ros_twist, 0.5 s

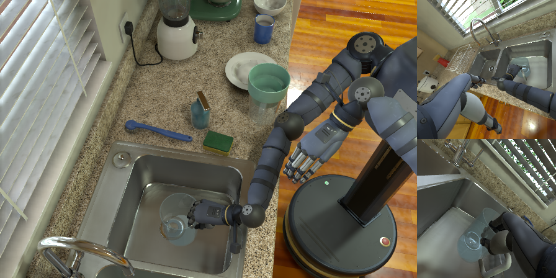R 753 -175 873, 23 -28 -93, 61 -71 36, 0, tips 17 41 123, 21 55 125, 4 49 125, -12 51 121, -27 64 109. L 508 -35 1222, 0 0 -100, -100 0 0, 96, tips 15 12 123, 21 -106 124, 4 -106 125, -13 -107 122, -28 -104 102. Camera 1008 237 2028, -34 -47 -81, -82 57 1

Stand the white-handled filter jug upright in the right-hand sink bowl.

right_twist: {linear: {x: 0.001, y: 0.000, z: -0.005}, angular: {x: 0.00, y: 0.00, z: 0.00}}
right_gripper: {position: 0.000}
right_thumb: {thumb_x: 0.003, thumb_y: -0.026, thumb_z: 0.020}
right_index: {index_x: 0.000, index_y: 0.016, index_z: 0.011}
right_middle: {middle_x: 0.000, middle_y: 0.006, middle_z: 0.004}
right_ring: {ring_x: -0.001, ring_y: 0.004, ring_z: 0.002}
right_little: {little_x: 0.000, little_y: 0.000, little_z: 0.000}
left_twist: {linear: {x: 0.001, y: 0.001, z: -0.005}, angular: {x: 0.00, y: 0.00, z: 0.00}}
left_gripper: {position: 0.096}
left_thumb: {thumb_x: 0.000, thumb_y: 0.000, thumb_z: 0.000}
left_index: {index_x: 0.000, index_y: 0.000, index_z: 0.000}
left_middle: {middle_x: 0.000, middle_y: 0.000, middle_z: 0.000}
left_ring: {ring_x: 0.000, ring_y: 0.000, ring_z: 0.000}
left_little: {little_x: 0.000, little_y: 0.000, little_z: 0.000}
